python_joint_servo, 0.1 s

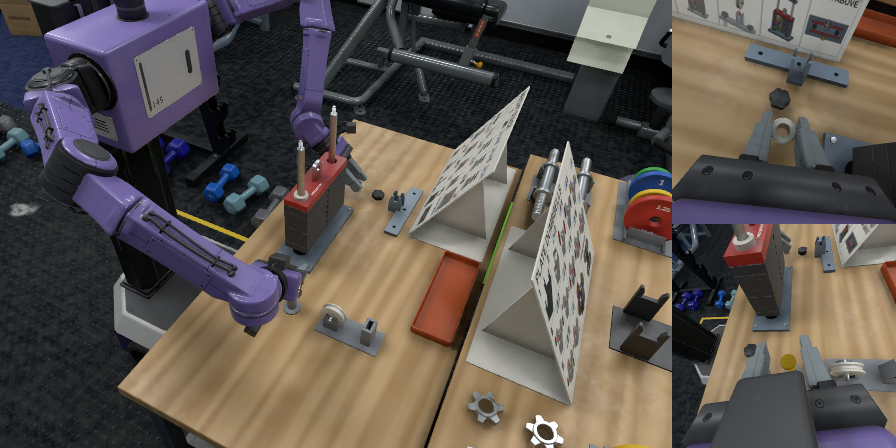R joints 101 40 44 57 26 -93 -86, 582 -238 871, -15 81 -57, 98 18 0, 42. L joints 120 15 22 117 -137 -56 -22, 549 179 786, 73 7 -68, 9 -100 0, 31. Torso joints 689. Base. Camera 923 -804 1631, -29 66 -69, 90 44 5
right.servo_j([1.759, 0.691, 0.760, 0.998, 0.455, -1.629, -1.509])
right.gripper.move(0.042)
left.servo_j([2.100, 0.266, 0.386, 2.036, -2.390, -0.984, -0.390])
left.gripper.move(0.031)
torso.move(0.689)
base.move(0.000, 0.000, 0.000)

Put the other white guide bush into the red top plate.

right.servo_j([1.760, 0.692, 0.759, 1.000, 0.454, -1.627, -1.510])
left.servo_j([2.229, 0.266, 0.384, 2.098, -2.319, -0.933, -0.448])
left.gripper.move(0.000)
